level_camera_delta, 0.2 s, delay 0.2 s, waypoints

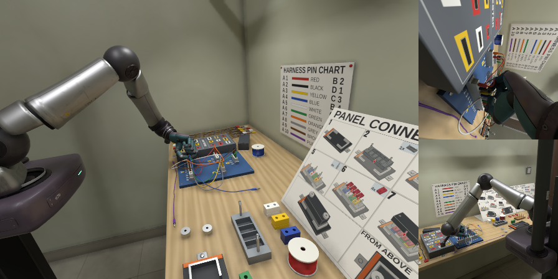R -126 353 724, 14 62 -77, 98 -1 18, 0, tips 13 40 103, 19 52 108, 7 44 67, -10 41 60, -21 40 54. Base. Camera 405, -4 35 94, 99 12 0

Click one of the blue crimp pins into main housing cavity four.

R500497498499500500503t505492503i498510500m500500506r500499505l500500502 B500500500
